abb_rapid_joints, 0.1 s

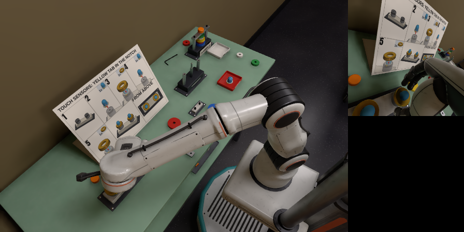R joints -52 19 92 -66 98 83, 497 345 924, -1 -1 -100, 63 -78 0, 60, tips 22 26 176, 34 106 178, 9 107 178, -14 57 94, -31 56 85. Torso joints 383. Camera 134 556 1749, 35 -47 -81, -82 -57 -2
MoveAbsJ [-52.2,19.1,91.6,-66.0,98.0,82.8], vmax, fine, tool0;
g_MoveTo 59.6;
Set_thumb [21.8,25.8,176.3];
Set_index [33.8,106.4,177.8];
Set_middle [8.5,107.1,178.3];
Set_ring [-14.1,57.1,93.7];
Set_little [-30.7,55.6,84.9];
Set_torso [383.3];

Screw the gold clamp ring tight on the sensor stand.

MoveAbsJ [-51.9,12.2,100.9,-63.4,81.3,77.1], vmax, fine, tool0;
g_MoveTo 60.4;
Set_thumb [21.8,25.6,176.3];
Set_index [33.8,107.0,177.8];
Set_middle [8.5,107.2,178.3];
Set_little [-30.4,55.6,85.1];
